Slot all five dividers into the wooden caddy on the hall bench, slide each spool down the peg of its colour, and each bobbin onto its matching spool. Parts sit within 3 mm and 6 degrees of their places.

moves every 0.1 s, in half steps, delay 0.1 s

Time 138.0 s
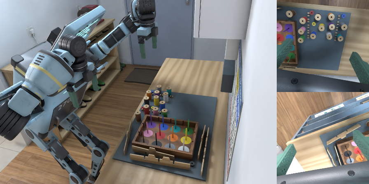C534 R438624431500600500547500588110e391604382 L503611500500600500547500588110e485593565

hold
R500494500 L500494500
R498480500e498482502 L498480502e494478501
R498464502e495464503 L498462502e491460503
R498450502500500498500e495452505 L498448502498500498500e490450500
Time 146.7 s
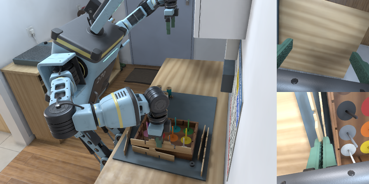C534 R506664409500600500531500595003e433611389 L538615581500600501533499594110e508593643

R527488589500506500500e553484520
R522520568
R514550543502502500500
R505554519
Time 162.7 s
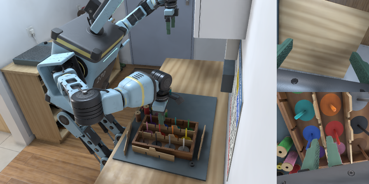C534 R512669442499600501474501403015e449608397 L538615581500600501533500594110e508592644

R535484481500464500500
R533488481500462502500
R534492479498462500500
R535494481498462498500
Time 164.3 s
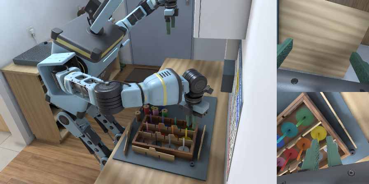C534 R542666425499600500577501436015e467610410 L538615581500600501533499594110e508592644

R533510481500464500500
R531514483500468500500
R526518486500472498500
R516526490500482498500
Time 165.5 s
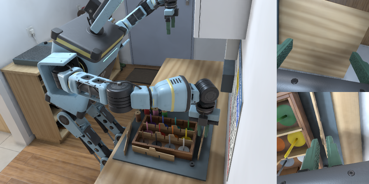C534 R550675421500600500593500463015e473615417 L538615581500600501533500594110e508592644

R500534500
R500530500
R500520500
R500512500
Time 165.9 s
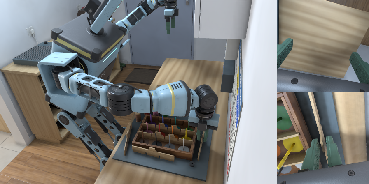C534 R550681421500600500593500463015e473618417 L538615581500600501533500594110e508592644

hold
R500502500
R500502500500500500485
hold
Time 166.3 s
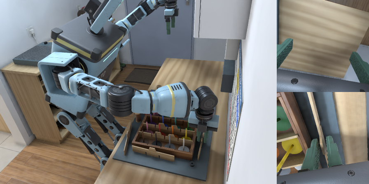C534 R550682421500600500593500463014e473619417 L538615581500600501533500594110e508592644

hold
hold
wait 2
R500482502
R496460501
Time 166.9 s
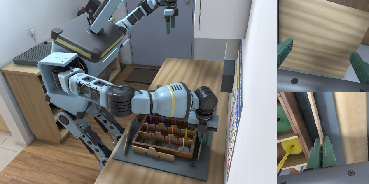C534 R550682421500600500593500463003e473618417 L538615581500600501533500594110e508592644

R485436504
R472424510500498500500
R455426517
R438438523500498500500e452458456
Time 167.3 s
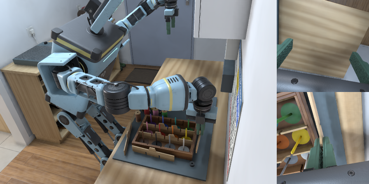C534 R546668422500600500593500464003e468611411 L538615581500600501533500594110e508592644

R425462527500496500500
R423488528
R440524521502498502500
R466546513502498502500
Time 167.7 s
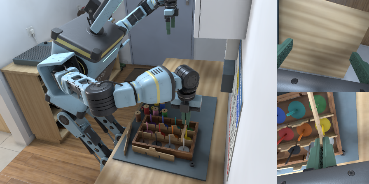C534 R530661428501600499594499465003e456607401 L538615581500600501533500594110e508592644

R485550506
R496536501
R500520500
hold
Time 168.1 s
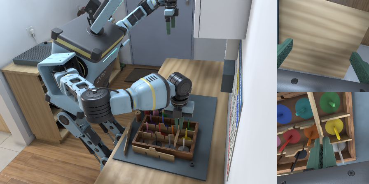C534 R527670429500600500594500466003e455611400 L538615581500600501533500594110e508592644

hold
hold
R500504500
R502506498
R502510498
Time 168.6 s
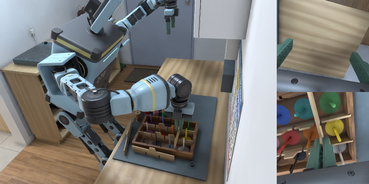C534 R527671429500600500594500466003e456611400 L538615581500600501533499594110e508592644

R502510500
R500510500500500502500
R500510500
hold
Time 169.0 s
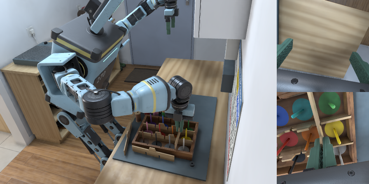C534 R528673429499600500594501466003e456612401 L538615581500600501533499594110e508592644

hold
hold
R498506502
R498504502
R496504501
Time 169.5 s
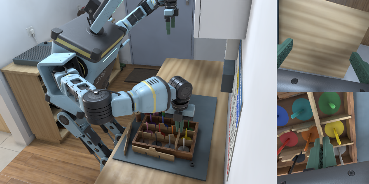C534 R528673429500600500594500466003e456612401 L538615581500600501533499594110e508592644

hold
hold
R498500502
R498500502
R498500502502500500500
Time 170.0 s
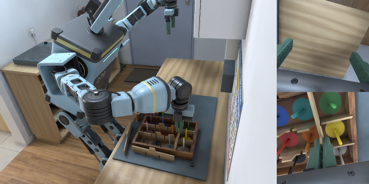C534 R527673429500600500594500466003e456612401 L538615581500600501533499594110e508592644

R500504500
hold
R500504500
hold
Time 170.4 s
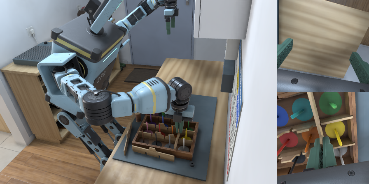C534 R527674429499600500594501466003e456613401 L538615581500600501533500594110e508592644

R500500500
hold
R500500500
R500504500
R500510500
R502514500
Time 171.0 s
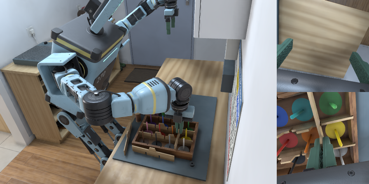C534 R527675429499600500594501466003e456613401 L538615581500600501533500594110e508592644

R502514500
R500516500
R498518500
R500516500
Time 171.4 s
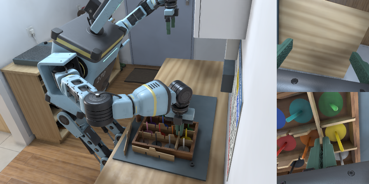C534 R528679429499600501594501466003e456615401 L538615581500600501533500594110e508592644

R500510500
R500506500
hold
hold
R500502500500500500514
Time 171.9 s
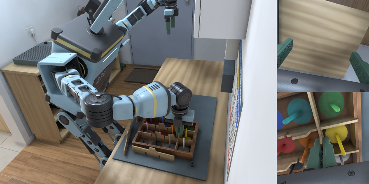C534 R528680429499600500594501466003e456616401 L538615581500600501533500594110e508592644

R500502500500500500508
hold
hold
hold
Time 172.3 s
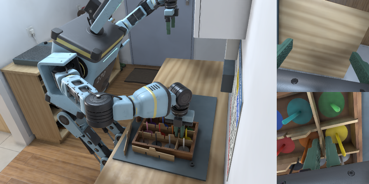C534 R528680429499600500594501466011e456616401 L538615581500600501533500594110e508592644

hold
R500478500
R500454500
R500434500
R494432501500500500504
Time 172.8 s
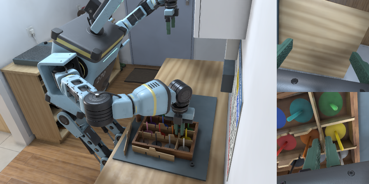C534 R528674429500600500594500466011e456612401 L538615581500600501533500594110e508592644

R469450503500496500500e474472486
R441476505500492500500e452482472
R414494509500490500500e438494466
R397502512500490500500e423502462
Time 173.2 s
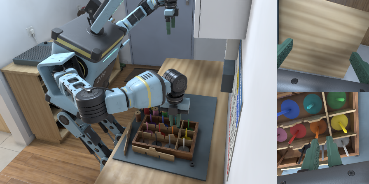C534 R519665430500600500595500470015e447608395 L538615581500600501533500594110e508592644

R393506512500490500500e420508465
R391512511502488502500e418512469
R393514512502488502500e419510475
R393518512500488500500e418510481
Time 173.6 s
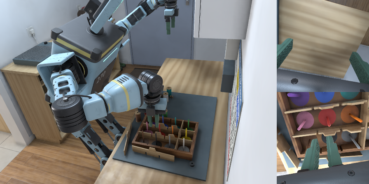C534 R495666432500600500598500478015e429610388 L538615581500600501533500594110e508592644

R399520513500488500500
R407524512500490502500
R434526508500494502500
R461524504500496502500
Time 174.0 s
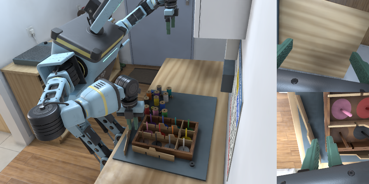C534 R474671434500600499599499486015e413613386 L538615581500600501533500594110e508592644

R484514501
hold
R500500500502500500500
hold
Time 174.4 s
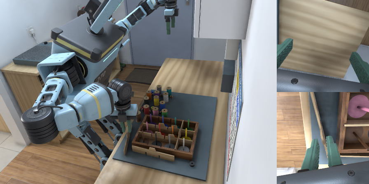C534 R471673435500600499599500487015e411614386 L538615581500600501533500594110e508592644

hold
R500512500
R500524500
R500532500
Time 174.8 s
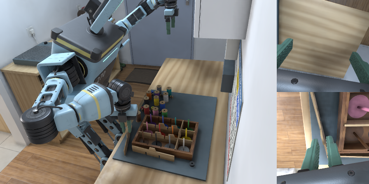C534 R471675434500600500599500487015e411615386 L538615581500600501533500594110e508592644

R500536500
R500528500
R500516500
hold
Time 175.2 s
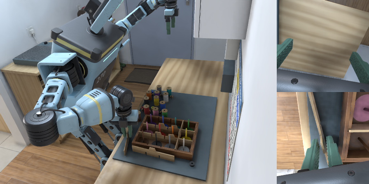C534 R471681434500600500599500487015e412617386 L538615581500600501533499594110e508592644

R500502500
R500500498498500500485
hold
R500500500
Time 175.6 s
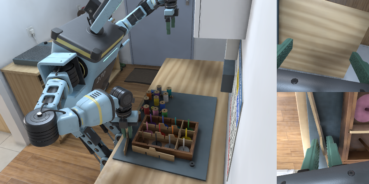C534 R471682434500600500599500487004e412617386 L538615581500600501533499594110e508592644

hold
hold
hold
R502480500
R506458501
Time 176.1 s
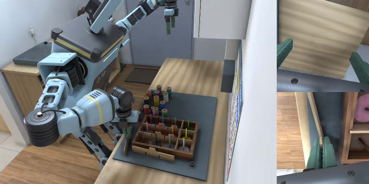C534 R471680434500600499599500487003e412617386 L538615581500600501533499594110e508592644

R520434503500504500500e516472500
R538420506502508500500e534464503
R559424509502512500500
R577440510500516500500
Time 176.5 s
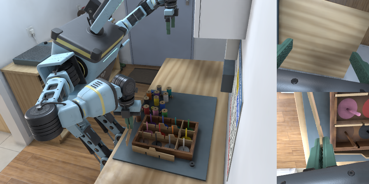C534 R479665435500600500598500482003e419610387 L538615581500600501533499594110e508592644

R591464512500520500500
R593488512500520500500
R573520509500516500500
R550544506498510498500e541508512
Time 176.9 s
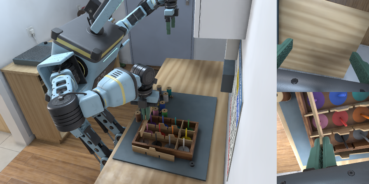C534 R497662438499600500595501468003e436608391 L539615581500600501533499594110e508592644

R524548502
R506538499
R500522500
R498508500
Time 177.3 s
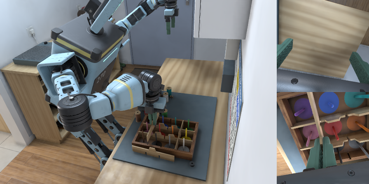C534 R500670438500600500594500467003e439610392 L538615581500600501533499594110e508592644

hold
hold
R500504500502502502500
R500510502
R500514502
